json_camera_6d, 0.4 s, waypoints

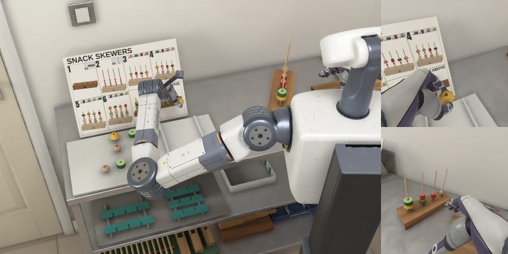R 512 -153 1747, -47 65 60, -30 -75 59, 96, tips 15 -12 123, 21 106 124, 4 106 125, -13 107 122, -28 104 102. L -45 -94 1732, 49 52 69, 26 67 -69, 13, tips 15 -28 124, 15 -68 125, 7 -44 67, -10 -41 59, -22 -41 53. Base. Camera 1261, -1 -72 -69
{"right": {"position": [0.512, -0.153, 1.747], "rotation": [-0.829, -0.096, -0.550, -0.301, -0.753, 0.585], "gripper": 0.096, "thumb": [0.015, -0.012, 0.123], "index": [0.021, 0.106, 0.124], "middle": [0.004, 0.106, 0.125], "ring": [-0.013, 0.107, 0.122], "little": [-0.028, 0.104, 0.102]}, "left": {"position": [-0.045, -0.094, 1.732], "rotation": [0.828, -0.526, -0.193, 0.263, 0.670, -0.694], "gripper": 0.013, "thumb": [0.015, -0.028, 0.124], "index": [0.015, -0.068, 0.125], "middle": [0.007, -0.044, 0.067], "ring": [-0.010, -0.041, 0.059], "little": [-0.022, -0.041, 0.053]}, "base": [0.000, 0.000, 0.000]}

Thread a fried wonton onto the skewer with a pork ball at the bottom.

{"right": {"position": [0.512, -0.154, 1.747], "rotation": [-0.829, -0.097, -0.551, -0.301, -0.753, 0.585], "gripper": 0.096, "thumb": [0.015, -0.012, 0.123], "index": [0.021, 0.106, 0.124], "middle": [0.004, 0.106, 0.125], "ring": [-0.013, 0.107, 0.122], "little": [-0.028, 0.104, 0.102]}, "left": {"position": [0.031, -0.122, 1.746], "rotation": [0.846, -0.466, -0.259, 0.162, 0.688, -0.708], "gripper": 0.000, "thumb": [0.015, -0.034, 0.123], "index": [0.015, -0.063, 0.124], "middle": [0.007, -0.044, 0.067], "ring": [-0.010, -0.041, 0.059], "little": [-0.021, -0.040, 0.054]}, "base": [0.000, 0.000, 0.000]}
